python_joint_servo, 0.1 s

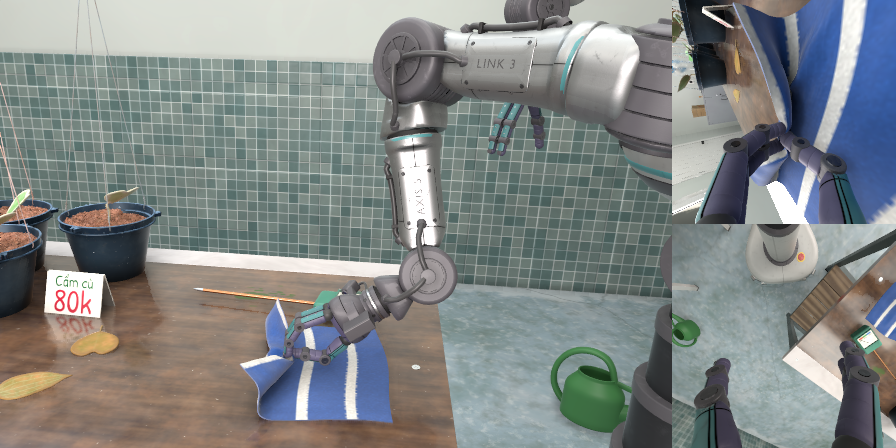R joints 145 2 49 106 -34 -55 -26, 272 -6 230, 0 0 -100, 0 100 0, 83, tips 0 -50 96, 8 49 97, -8 49 97. L joints 98 4 -9 118 37 66 21, 294 346 24, 50 68 -54, -32 -44 -84, 0, tips 0 3 94, 8 -4 95, -8 -4 95. Torso joints 241. Camera -162 659 343, 74 -60 -29, -62 -78 3
right.servo_j([2.527, 0.040, 0.861, 1.856, -0.593, -0.967, -0.459])
right.gripper.move(0.083)
right.move_thumb(0.000, -0.050, 0.096)
right.move_index(0.008, 0.049, 0.097)
right.move_middle(-0.008, 0.049, 0.097)
left.servo_j([1.718, 0.067, -0.152, 2.056, 0.645, 1.151, 0.374])
left.gripper.move(0.000)
left.move_thumb(0.000, 0.003, 0.094)
left.move_index(0.008, -0.004, 0.095)
left.move_middle(-0.008, -0.004, 0.095)
torso.move(0.241)

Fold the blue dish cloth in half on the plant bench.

left.servo_j([1.699, 0.017, -0.090, 2.134, 0.705, 1.239, 0.412])
left.move_thumb(0.000, -0.007, 0.087)
left.move_index(0.008, 0.005, 0.090)
left.move_middle(-0.008, 0.005, 0.091)
